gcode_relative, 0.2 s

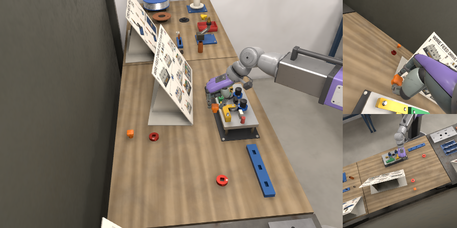R 520 -501 144, 0 0 -100, 95 -30 0, 9, tips 15 25 122, 16 66 123, 7 33 70, -8 29 64, -17 31 57. Base. Camera 815 267 834, -12 -74 -67, -98 21 -5

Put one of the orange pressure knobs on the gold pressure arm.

G91 G1 X-16.4 Y3.7 Z7.4 A0.3 B0.1 C3.7 S0.0
